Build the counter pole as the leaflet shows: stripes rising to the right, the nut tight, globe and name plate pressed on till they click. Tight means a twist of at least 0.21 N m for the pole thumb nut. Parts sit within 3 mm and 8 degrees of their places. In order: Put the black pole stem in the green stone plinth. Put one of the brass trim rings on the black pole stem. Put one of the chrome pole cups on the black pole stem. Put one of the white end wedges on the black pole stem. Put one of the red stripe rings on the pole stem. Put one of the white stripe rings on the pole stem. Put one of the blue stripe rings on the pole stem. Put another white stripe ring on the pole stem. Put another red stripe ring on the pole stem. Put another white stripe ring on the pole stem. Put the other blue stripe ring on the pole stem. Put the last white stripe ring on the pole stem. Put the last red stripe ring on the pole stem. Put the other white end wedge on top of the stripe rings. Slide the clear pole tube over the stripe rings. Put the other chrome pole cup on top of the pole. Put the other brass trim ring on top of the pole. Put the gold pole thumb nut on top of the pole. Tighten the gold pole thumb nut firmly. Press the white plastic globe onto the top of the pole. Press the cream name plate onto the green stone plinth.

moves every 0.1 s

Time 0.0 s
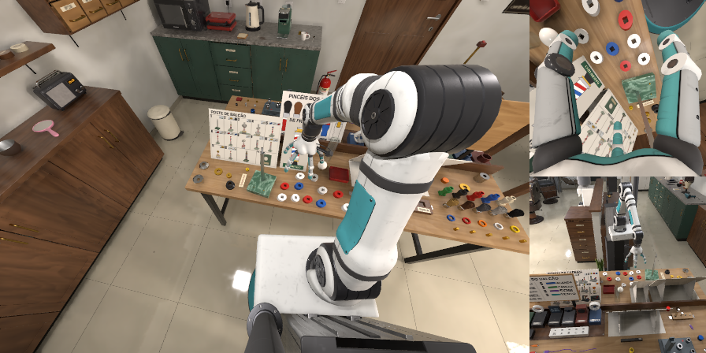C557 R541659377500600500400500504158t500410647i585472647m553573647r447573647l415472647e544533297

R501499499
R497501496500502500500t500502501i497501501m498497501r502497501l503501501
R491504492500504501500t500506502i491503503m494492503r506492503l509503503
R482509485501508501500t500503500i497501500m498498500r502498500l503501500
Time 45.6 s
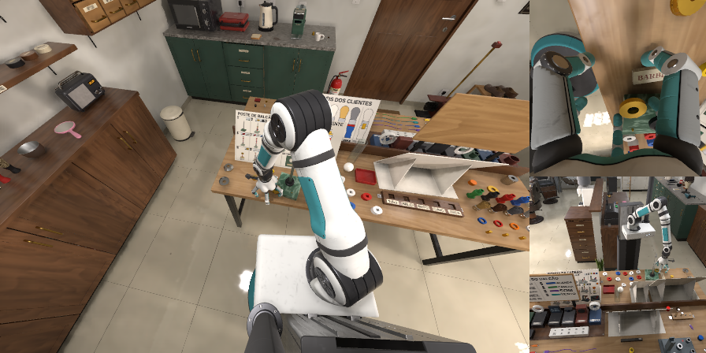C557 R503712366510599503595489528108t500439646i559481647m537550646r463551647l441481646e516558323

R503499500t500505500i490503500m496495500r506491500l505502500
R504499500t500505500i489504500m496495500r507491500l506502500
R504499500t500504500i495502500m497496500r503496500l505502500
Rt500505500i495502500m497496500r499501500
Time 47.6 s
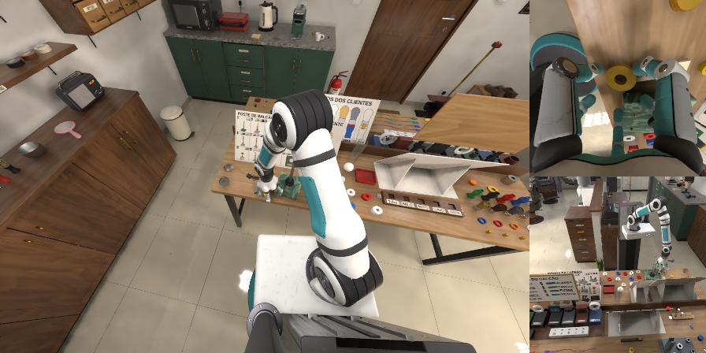C557 R504712366510599503595489528080t500453646i545485647m528539647r472539647l455486646e517558324

hold
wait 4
R500496499500499501500t500499500i501500500m501500500r499500500l499499500
R499493498501497501500t500498500i502499500m501501500r499501500l498499500
R497493496501493501500t500497500i503499500m502502500r498502500l496499500
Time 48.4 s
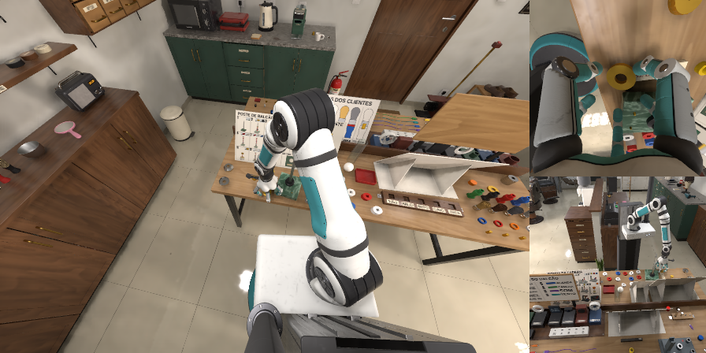C557 R503711366509599504594490531081t500451646i546485647m528539647r472540647l454485646e517557323

R495494494501488501500t500498500i502499500m501501500r499501500l498500500
R494496493501485501500t500496500i504499500m503504500r497503500l496499500
R494498493502483502500t500498500i502499500m501502500r499501500l498499500
R494499493502482502500t500495500i504499500m503504500r497504500l495498500
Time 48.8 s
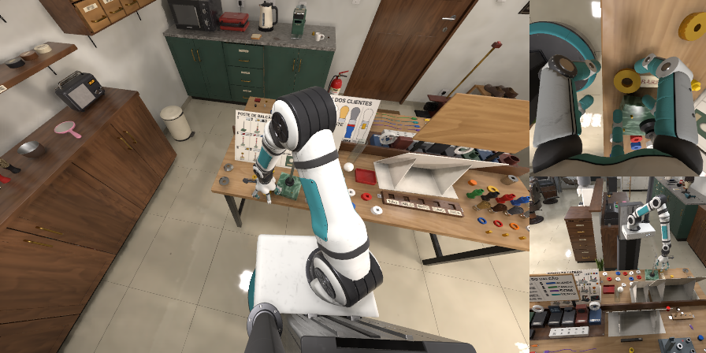C557 R501710363506600508585491552087t500448646i549484646m530542647r470542647l451484646e517555320

R494499493502482502500t500499500i502499500m501501500r499502500l498499500
R493499493501483503500t500496500i504499500m503504500r497504500l496499500
R493500493501483503500t500499500i502499500m501502500r499502500l498500500
R494500493501483502500t500495500i505499500m503504500r497504500l495499500
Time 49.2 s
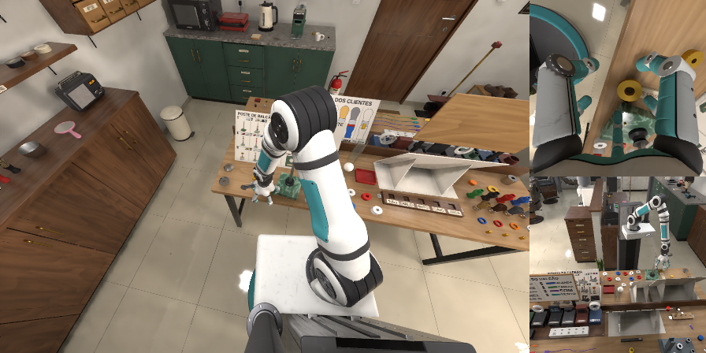C557 R497710361500599511569492572094t500445646i552483646m532545647r468545647l448483646e516554319

R494499493501484502500t500498500i502500500m501501500r499501500l498499500
R496499495501488502500t500496500i504499500m503503500r497503500l496498500
R498499497501493501500t500494500i506498500m504505500r496505500l494498500
R500499498500497501500
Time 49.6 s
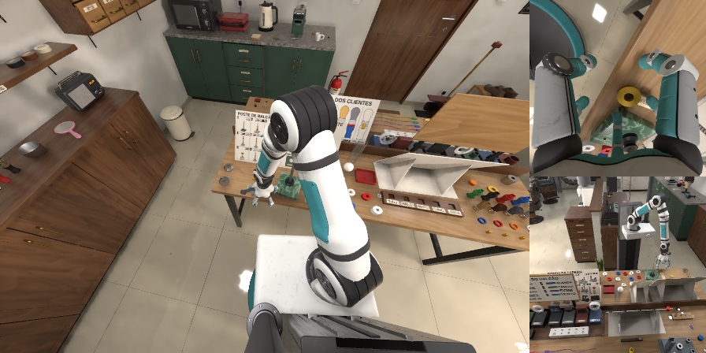C557 R495710359497599512557492582105t500439646i558482647m536549647r464549647l442481646e516553318

R500499498
hold
hold
Rm500501500
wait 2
R501502499
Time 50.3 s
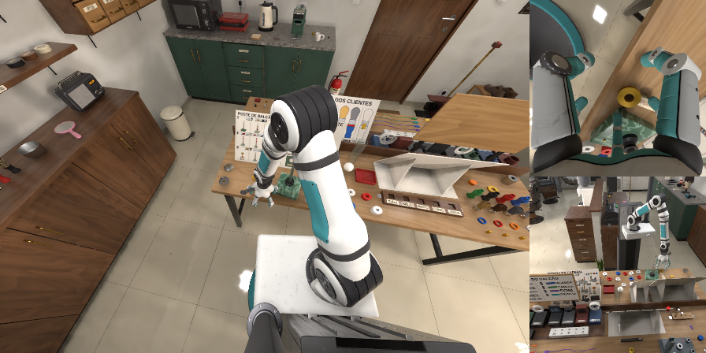C557 R495710359496599511557493582110t500437646i560481646m537551647r463551647l440481646e516553318

R501505499500499500500
R501508500
R500511500
R501512499
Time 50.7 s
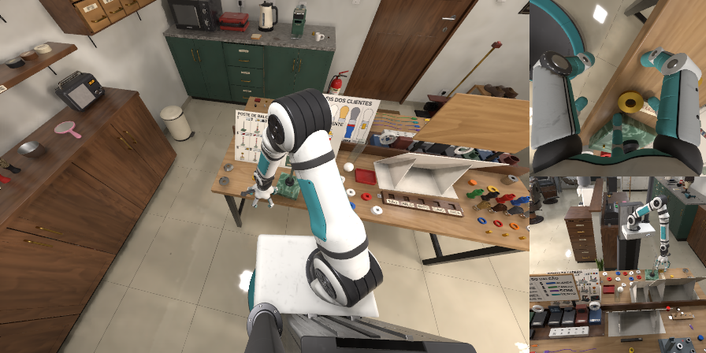C557 R495714359496599511557493582110t500437646i560481647m537551647r462550647l440481646e515556321

R501510499501500500500
R501507499r501502499
R500505500500499500500t500502500i498500500m499499500r502501500l502500500
R500503500t500504500i496501500m497496500r504500500l504501500
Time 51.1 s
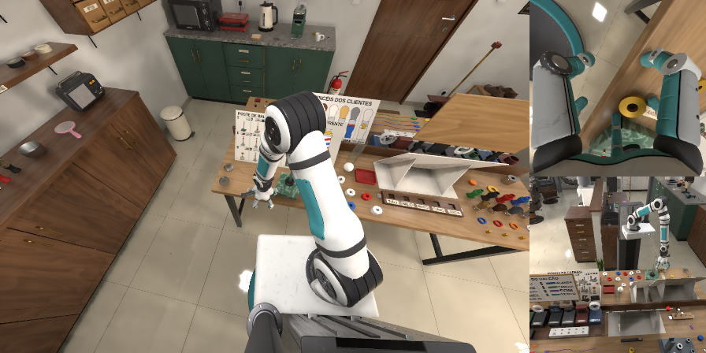C557 R495717359497599512557492582107t500438646i559481646m537551647r462547647l441481646e513558322

Rt500504500i494502500r505498500l506502500
Rt500508500i489504499m493490499r509493499l512504499
Rt500513499i483506498m490486498r513487498l517506498
R501500499t500499500i502499500m501501500r501504500l498499500
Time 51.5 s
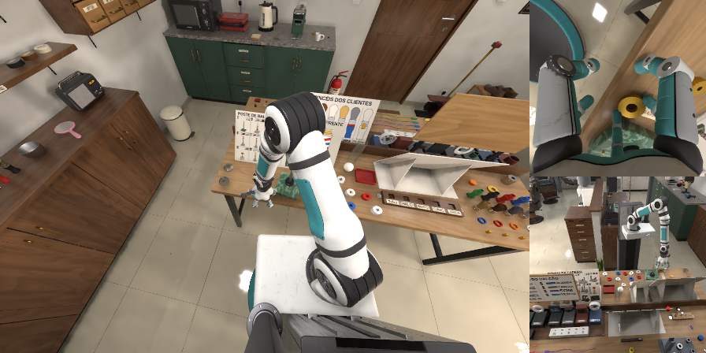C557 R495717359497599512556492582085t500449646i546485645m531540646r470539646l454485645e513559322

Rr496508501
Rt500493501m504509501r495511501
Rr495509500
Rm501501500r495509500
Rr496509500
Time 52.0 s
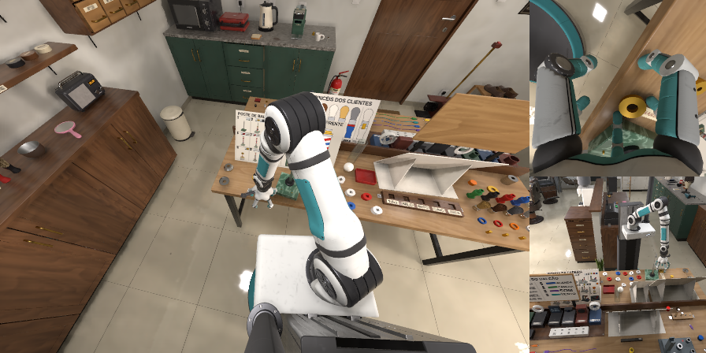C557 R495717359497599512556492582099t500442647i555482646m535548647r467545646l445482646e513559323

Rr496510500
R501501499m499499500r495510500
R501502499t500502500i498501501r499504501l502501501
Rt500501499i498501500r501500500l502501500
Rt500505500i493502500m496495500r504494500l507502500
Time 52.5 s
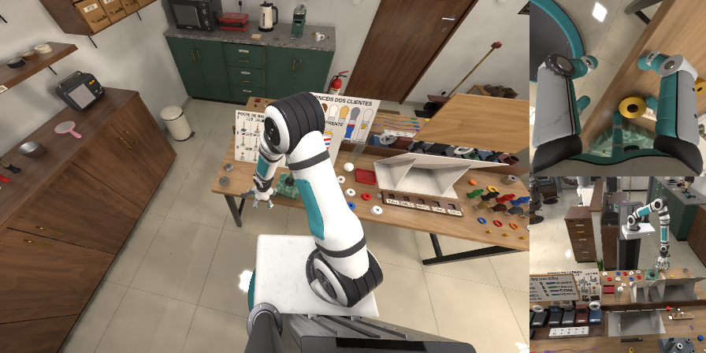C557 R495717359497599512556492582098t500443647i554482647m534547647r467545646l446482647e513559323

Rt500506499i491503499m494492499r506493499l509503499
R501502499t500506499i491503499l509503499
Rt500499500i503499500m501501500r499503501l497499500
Rm502504500
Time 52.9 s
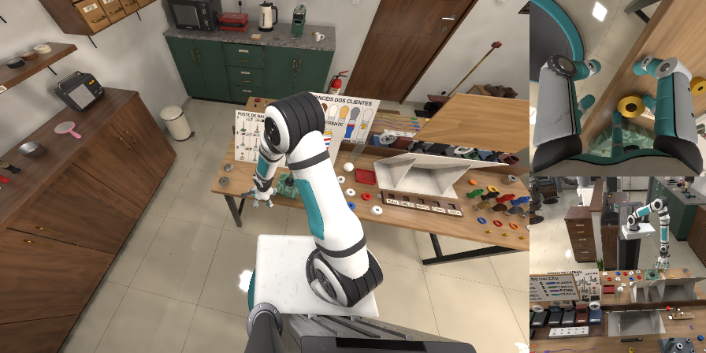C557 R495717359497599512556492582087t500448646i547485646m531541646r469541646l453485646e513559323

Rt500500501i499500501m499500500r501500501l501500501
Rt500506500i491503499m494493499r505495500l509503499
Rt500508500i488504499m493491499r506493500l512504499
Rt500506499
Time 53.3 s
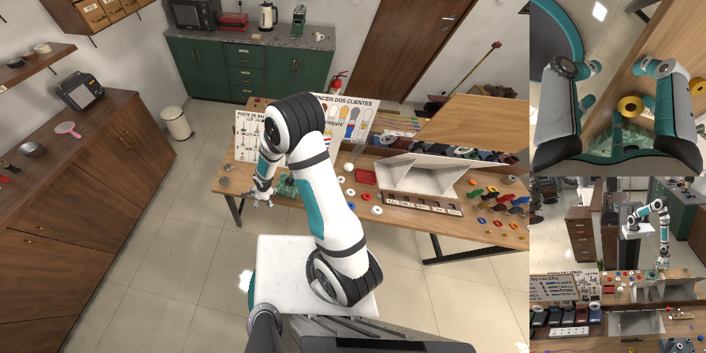C557 R495717359497599512556492582084t500451646i543486646m530539646r469541646l457486646e513559323

Rt500498500i505498501m500502501r502500501l495499501
Rm500505501
Ri507498501m500506501r503500501l493498501
Rt500499500
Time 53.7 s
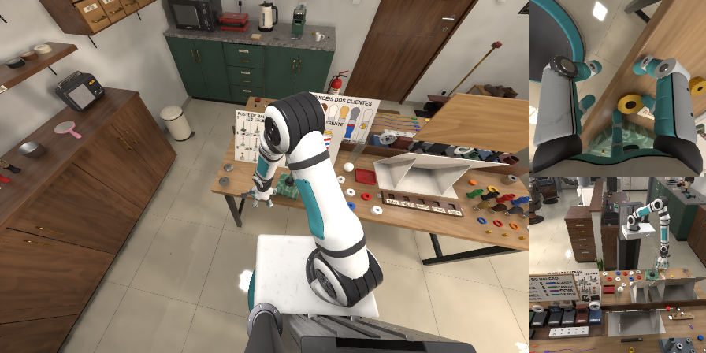C557 R495717359498599512556492582086t500450646i547485647m530541647r469541646l453485647e513559323

Rm500500499
Rr503500501
Rr504499501
R499502499
R497502499
R494502500i501500500r504500500l499499500
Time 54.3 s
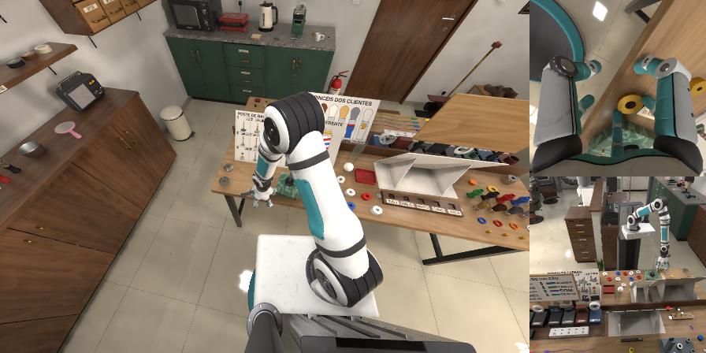C557 R494717360498599512556492582086t500450646i548485647m529541646r468542647l453485647e513559323

R491502502
R489503503t500499500m501501500
R488502502l499500500
R488501502t500498500i502499500m502502500r504500500l498500500
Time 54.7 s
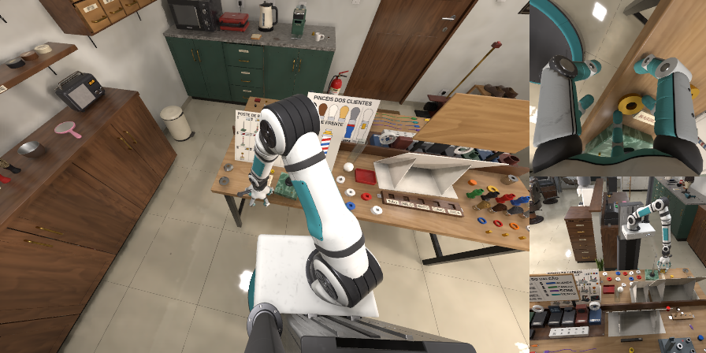C557 R490717361498599512556492582088t500449646i548485647m530542646r469543647l452484647e511560322

R488499503
R491494502t500496500i504499500m502503500r502501500l496499500
R496488500t500496500i504498500m502503500r500503500l496498500
R500485499i503499500r499502500l497499500
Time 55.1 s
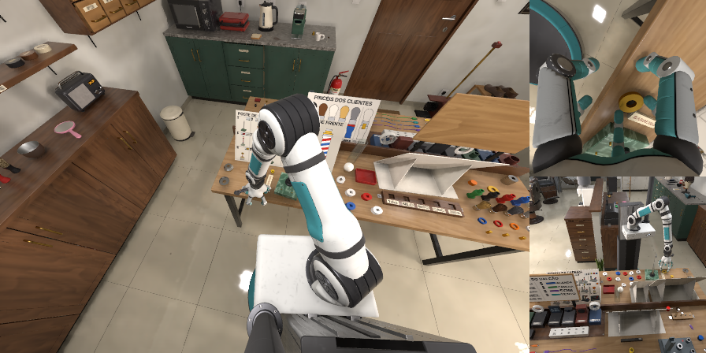C557 R487714362497599512556492582093t500445646i552483647m532544646r471544647l448483647e510559321

R501487499t500497500i504499500m502503500r496503500l496499500
R501491499i503499500r496502500l497499500
Rt500498500r496502500
hold
hold
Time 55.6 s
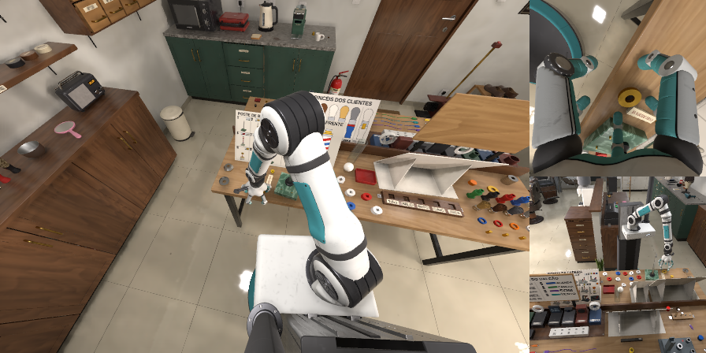C557 R487712362497599511556492582099t500442646i555482647m534547646r466547647l445482647e511556319

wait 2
R501496499500499500500
R501491499500498500500
R501486499500496500500
R501483500500494500500
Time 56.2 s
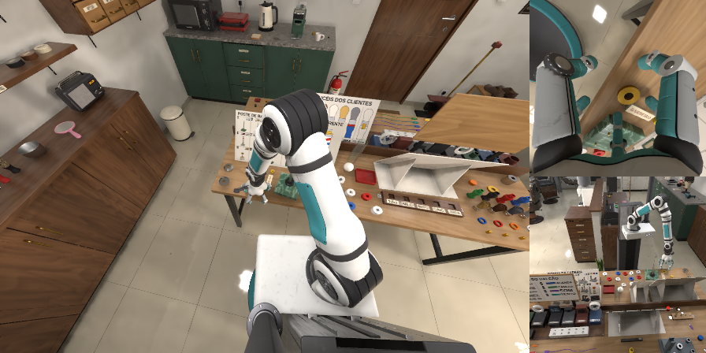C557 R487708362496599511553492584099t500442646i555482647m534547646r466547647l445482647e513554317

R501485500500495500500
R501489500500497500500
R501495499
hold
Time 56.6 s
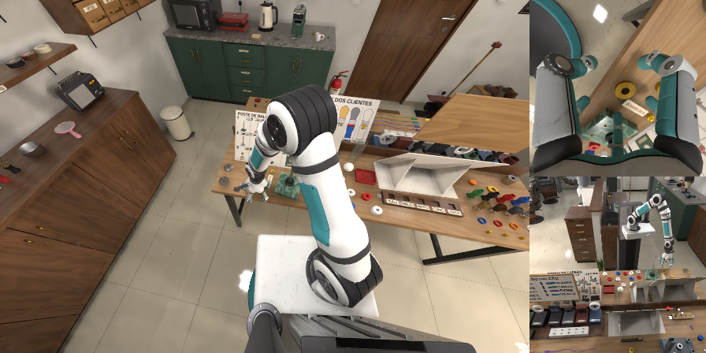C557 R487704362496599511549492587099t500442646i555482647m534547646r466547647l445482647e514551315

hold
Rt500498501i503499500m501502501r499501501l497499500
Rt500490502i513496500m506508502r494508502l487496500
Rt500479502i537488496m511515502r489516502l463488496
Rt500475500i548484488m516522500r486518500l452484488
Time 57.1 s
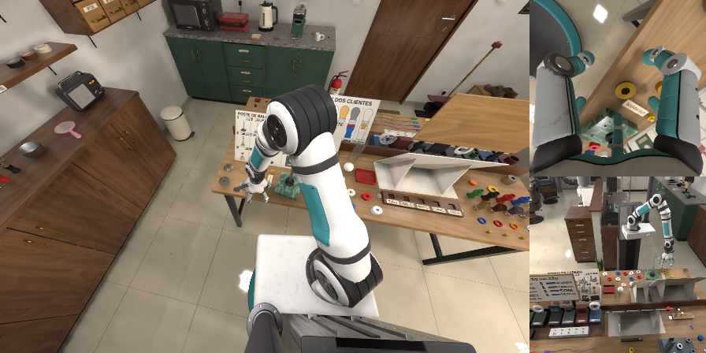C557 R487704362496599511549492587119t500432648i569478648m539554648r461555649l431478647e514551315

Rt500479498i538487486m512516499r487518498l462488487
Rt500488498m509512498r491512498l479493487
Rt500494499i511497491l489496491
Ri510497491
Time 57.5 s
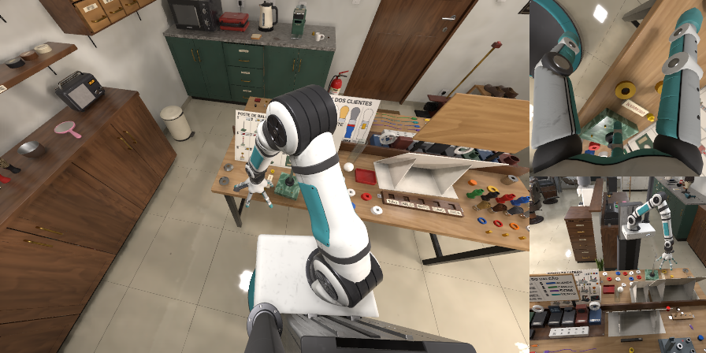C557 R487704362496599511549492587158t500411647i605465636m553573647r447573647l393465635e514551315

Ri509497492l493498494
R501499499500498500500t500502500i504499496m499498500r501498500l496499496
R501499500500496500500l498500498
R502499501499493500500t500504500m498497500r502497500
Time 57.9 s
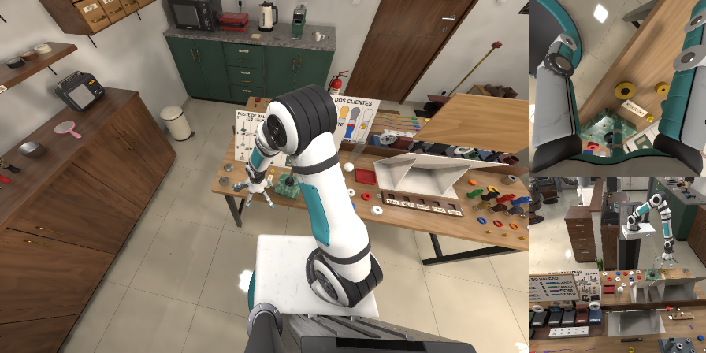C557 R487704362496599511546492588158t500411647i613463629m552572647r448571647l388463629e514551315

R503500502499488500500t500505500m497496500r503497500
R503500503499485500500r503497500
R503500503499483499500t500503500m497497500r502497500
R503501503499483499500t500505500m496495500r503495500
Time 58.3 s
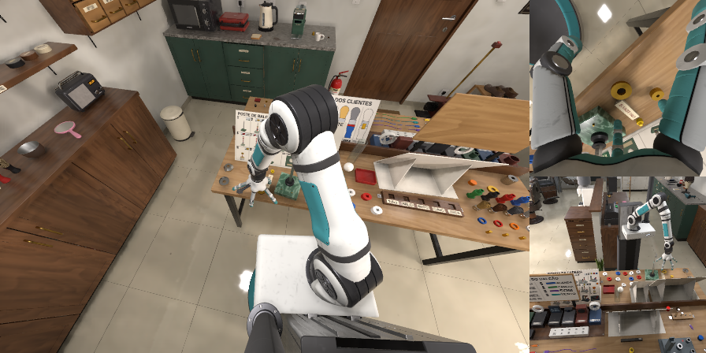C557 R488705363494600508527494596151t500417647i613463629m549567647r451567647l387464629e515552316

R504501503499483499500t500508500m498497500r505493500
R504501504499483500500t500509500m497495500r506492500
R503500504499483500500t500508499m496494499r505493499
R503500504499483499500t500506499m494492499r506492499
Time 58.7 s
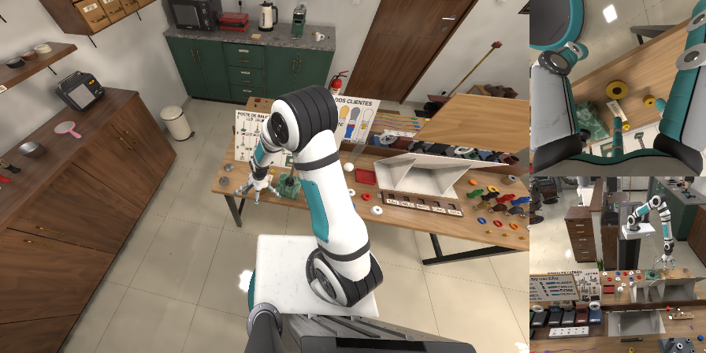C557 R489705365493600505502495600132t500427647i613463629m545561647r457559647l387464629e516553319

R504500503499483499500t500505500m494492500r502497500
R504501503499482499500t500506500m494492500r502497500
R503501503500482499500t500507500m497495500r503496500
R503501503500483499500t500507500m496495500r505493500
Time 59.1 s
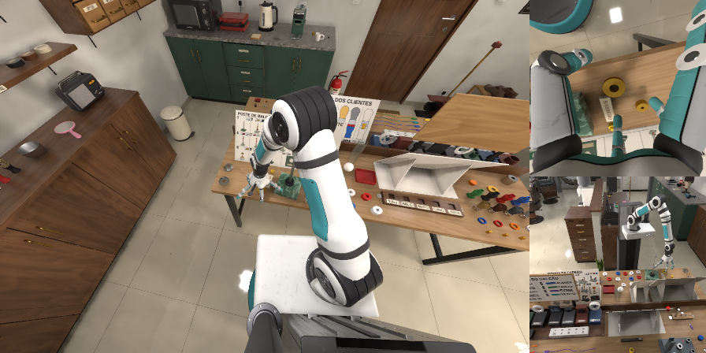C557 R490706367494600502475497597115t500434646i613463629m538552646r461554647l387464629e517555320

R503500503500483499500t500507500m497496500r506492500
R503500503500482499500t500507500m495494500r507491500
R503500503500482499500t500507500m497496500r503496500
R504501503499483499500t500506500m496495500r503496500
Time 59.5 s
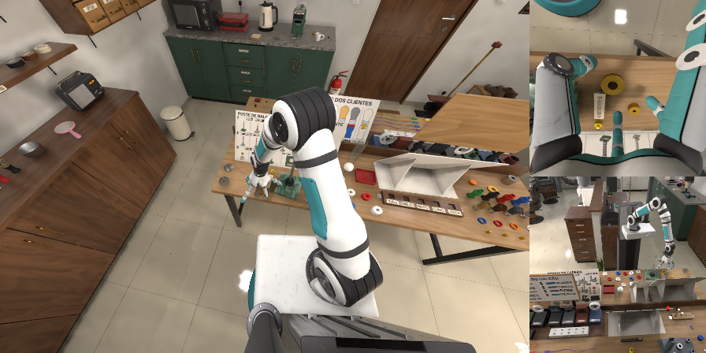C557 R491707368496600500451498587097t500443646i613463629m534547646r468545647l387464629e517556322

R504501503500483499500t500504500m497496500r503496500
R503501504500482498500t500506500m496494500r505493500
R503500503500482498500t500508500m495493500r503496500
R503500503500483499500t500510499m494491498r504495500
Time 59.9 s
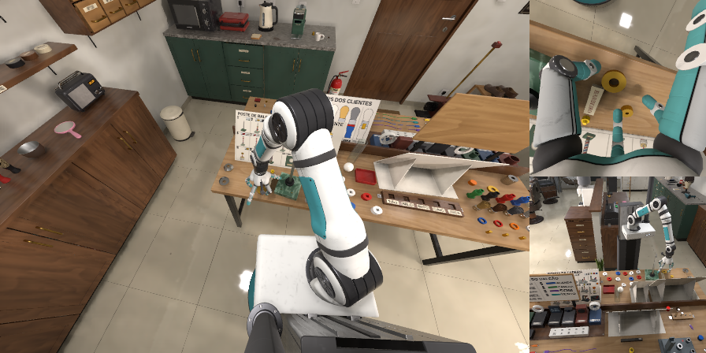C557 R492707370498600499430500571083t500450646i613463629m530541647r471540647l387464629e517557323

R503501503500484499500m496494498r503496500
R503503503500486499500t500504498m498497499r503496498
R502505502500489499500t500505495m497496496r503496496
R502506500500494500500r503496495
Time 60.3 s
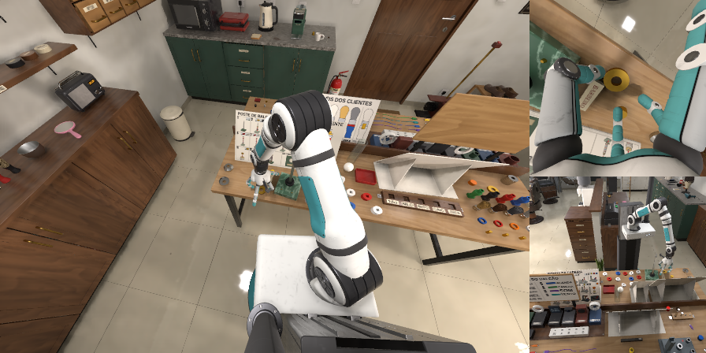C557 R493709372500600498416501555069t500458644i613463629m525534644r475535645l387464629e516559324

R501505499500498500500t500502500i499500501m498498499r501498500l501500501
R501503499t500505498i495501504m497496498r503496498l505501505
Rt500500499i500500501m500500499r501499498l500499500
Rl499500499
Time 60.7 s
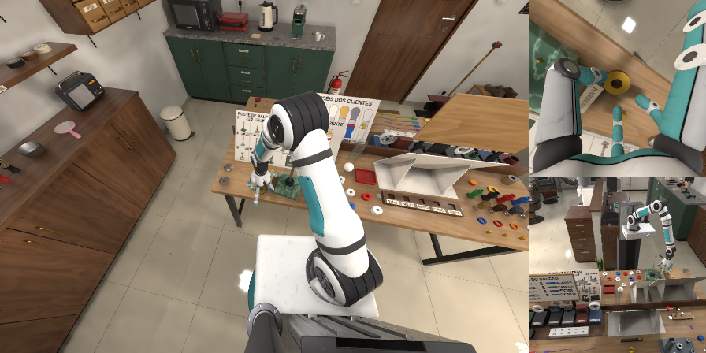C557 R493711372500600498415501553059t500463641i610464631m522530641r478531642l389464631e516561325

Rt500498500
Rl499500499
hold
hold
R501504499501499500500
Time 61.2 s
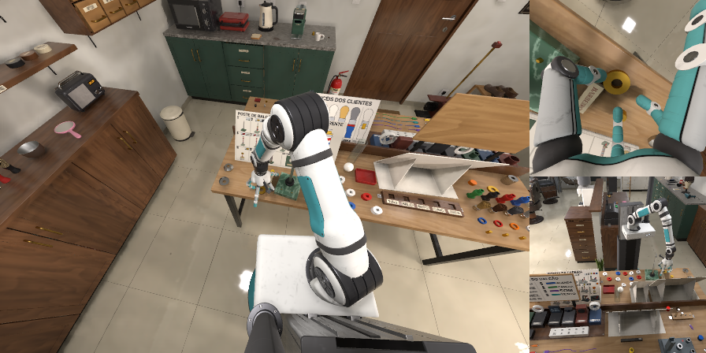C557 R493711372500600498415501553062t500461641i612464630m523532641r477532641l387463629e516560325

R501509500
R502515500
R502518500501500500500
R502515499
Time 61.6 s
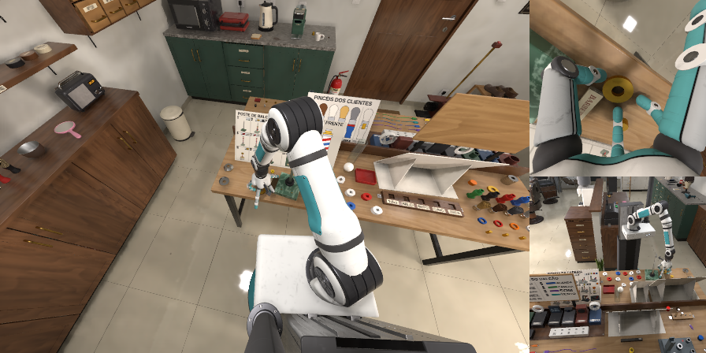C557 R494718372500600499415501552062t500461641i612464629m523532641r477532641l387463629e515565328

R501509499t500502498m499498498r501499498
R501506499t500505495m498497497r501498497
R501506499t500506498i499500501m497496499r502496499l502501502
R500507499t500510497i495502505m495493498r505493498l506502505
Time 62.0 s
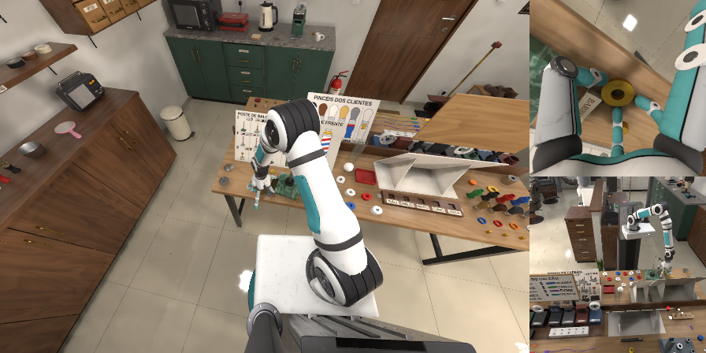C557 R493720373500600500415500552054t500466637i612464630m522528638r479529638l388464630e514567330

R501507498t500511496i494502505m493492497r507491497
Ri494502505l506502505
Rt500505496i494502505m495494497r504495497l506502505
Rt500505496i494502505l506502505
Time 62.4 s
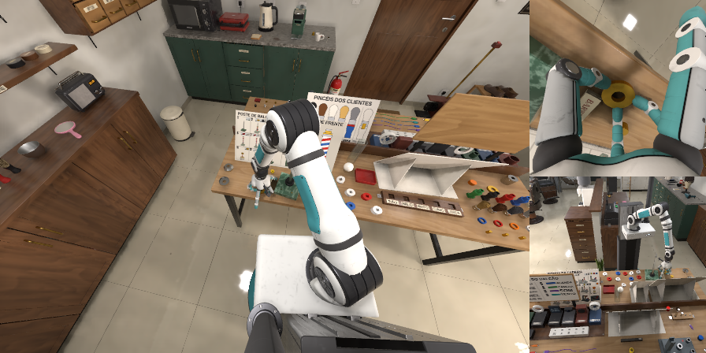C557 R493720373500600500415500553045t500470635i605466636m519525635r482525635l395466636e514567330

Rt500506496i494502504m495495497r504496497l506502504
Rt500507496i494502504m495495497r504496497l506502504
Rt500509493i496501503m494494494r505494494l506502504
Ri494502503l506502504
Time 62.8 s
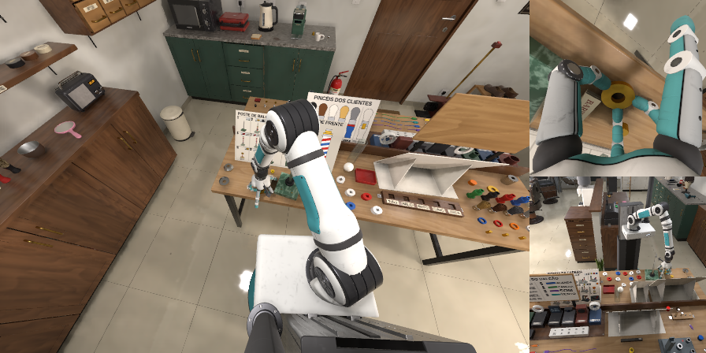C557 R493721373500600501415500553044t500471633i599468640m519525633r482524634l396467637e514567330

Rt500508494i496501502m495494495
R502500497t500507495i499500501
R502497497i497501501
R501493498i497501501l507501504
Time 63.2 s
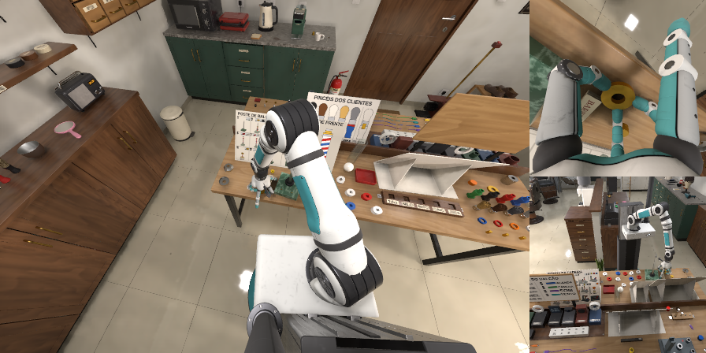C557 R494720372501600500415501552044t500471632i595469643m519525633r482524633l398468638e514567329

R501489499i503499498l507501504
R501486499l507502504
R501487499l507502504
R501492499
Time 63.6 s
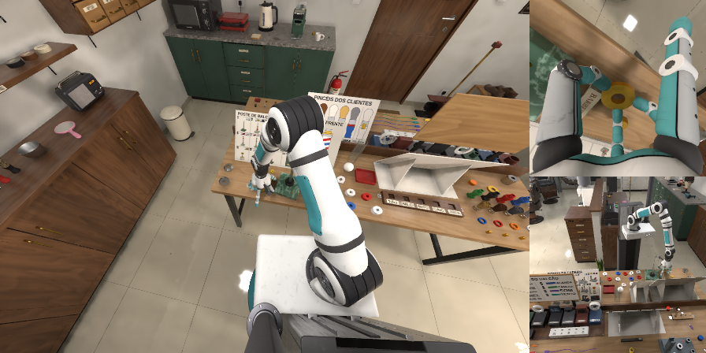C557 R494716372500600500415500552044t500471632i599468641m519525633r482524633l407470643e515564327

Ri501500499l506502503
hold
hold
R501491499500501500500i498501501
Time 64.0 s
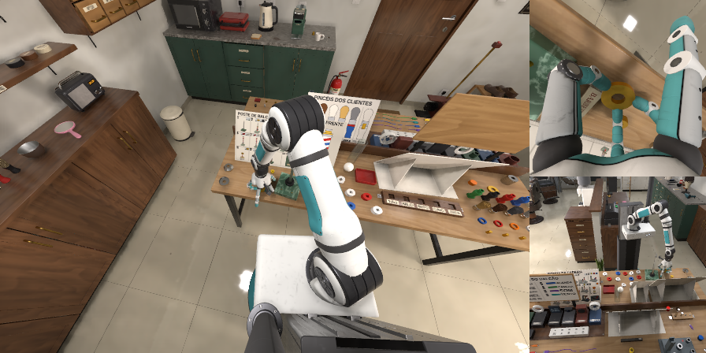C557 R494715372500600499415501553044t500471632i599468640m519525633r482524633l411471645e515563327

R501482498500502500500i496501502
R504475493501504500500
R509473485500506500500i496501502
R517479472500507500500i496501502
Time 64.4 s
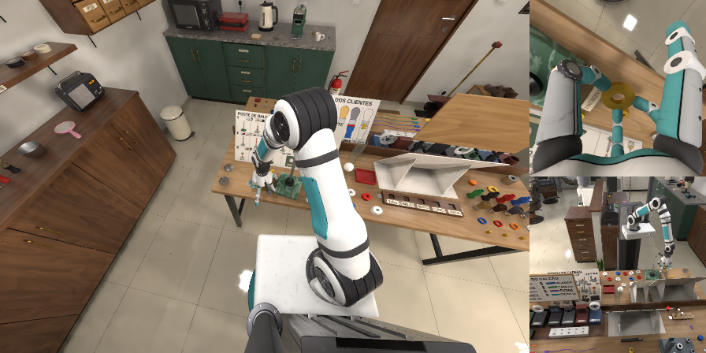C557 R496705368500600500419500558044t500471632i594469643m519525633r482524633l411471645e518556322

R524488462500508500500
R528495456500508500500i496501502
R530498455500508500500
R531499457500509500500
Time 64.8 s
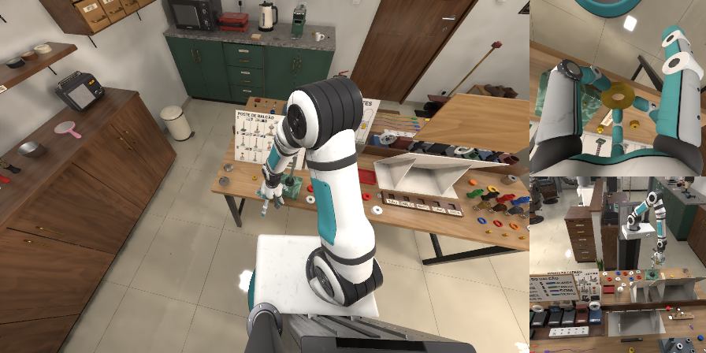C557 R508704350500600500427500568044t500471632i591470645m519525633r482524633l411471645e523547315

R532499465499509500500
R535500483499509500500
R539501502500509500500
R541502520500508500500
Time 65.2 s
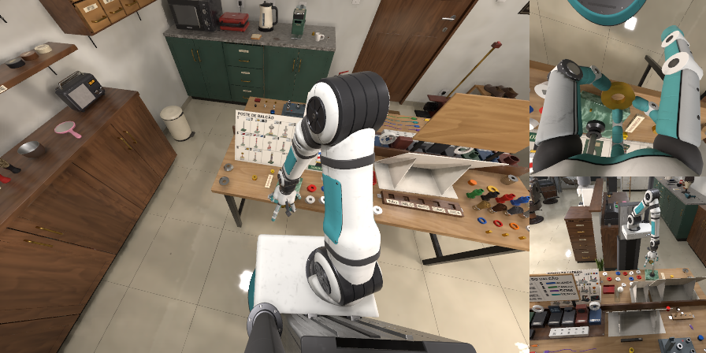C557 R523704345500600500436500577044t500471632i590470645m519525633r482524633l411471645e531545314

R542503529500508500500
R539504531500508499500
R534504527500507499500
R523504519500504499500
